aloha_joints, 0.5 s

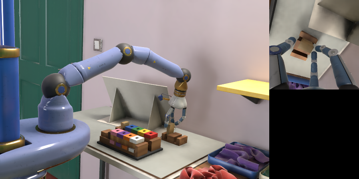R joints 11 61 -22 56 30 69 -34, 644 -182 99, 3 15 -99, 100 -2 3, 42, tips 0 -64 147, 10 6 147, -10 6 146. Torso joints 573. Base. Camera -642 -1041 574, 73 65 -20, 67 -74 6
[0.191, 1.069, -0.388, 0.979, 0.531, 1.208, -0.587, 0.30, 0.000, -0.064, 0.147, 0.010, 0.006, 0.147, -0.010, 0.006, 0.146, 0.573, 0.000, 0.000, 0.000]

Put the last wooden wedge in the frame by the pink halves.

[0.192, 1.073, -0.386, 0.987, 0.533, 1.194, -0.592, 0.23, 0.000, -0.050, 0.147, 0.007, 0.004, 0.146, -0.007, 0.004, 0.146, 0.573, 0.000, 0.000, 0.000]
